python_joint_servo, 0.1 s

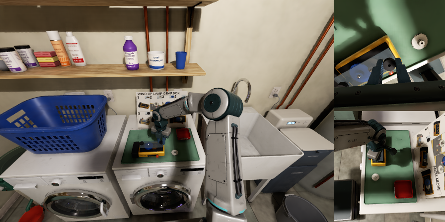R joints 17 41 44 101 -35 53 -111, 559 129 97, 0 0 -100, -46 -89 0, 24. Torso joints 538. Base. Camera 11 142 717, 82 -7 -57, -9 -100 0
arm.servo_j([0.304, 0.713, 0.777, 1.768, -0.614, 0.919, -1.929])
arm.gripper.move(0.024)
torso.move(0.538)
base.move(0.000, 0.000, 0.000)

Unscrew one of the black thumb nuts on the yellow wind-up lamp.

arm.servo_j([0.285, 0.703, 0.744, 1.770, -0.590, 0.905, -1.822])
arm.gripper.move(0.039)
